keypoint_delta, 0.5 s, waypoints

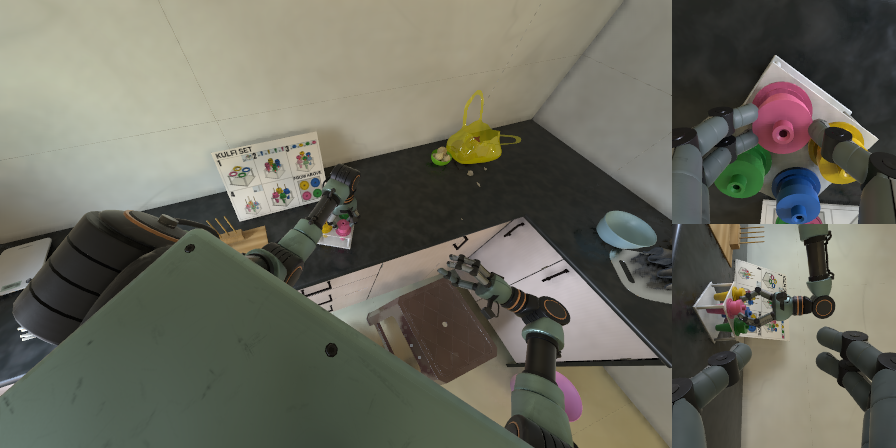R 311 586 236, -85 0 53, 0 -100 0, 52, tips 0 -35 146, 12 34 147, -12 34 147. L 26 710 459, 0 100 -3, -93 -1 -38, 39, tips 0 28 145, 12 -28 146, -12 -28 146. Base. Head 32 57. Camera 837, 0 84 54, 100 0 0

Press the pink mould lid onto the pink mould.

R500500500500505500500496500t500500500i500500500m500500500 L500503500514501505487501494t500483495i500513497m500514496 B500500500
